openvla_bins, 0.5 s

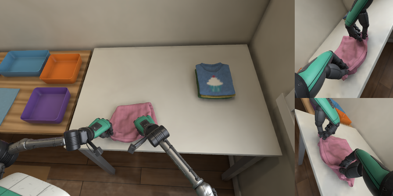R -25 157 874, 3 47 88, -54 -74 41, 1, tips 16 38 125, 23 53 126, 4 55 125, -13 48 121, -28 49 109. L -177 168 883, 14 46 88, -54 78 -32, 0, tips 15 -40 125, 22 -51 126, 3 -49 125, -13 -47 122, -28 -49 110. Base. Camera 1642, -9 -54 -84

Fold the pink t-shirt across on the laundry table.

128 103 120 128 128 128 0 128 128 128 128 128 128 128 128 128 128 128 128 128 128 128 129 101 120 128 128 128 0 128 127 127 128 128 128 128 128 128 128 128 128 128 128 128 128 128 128
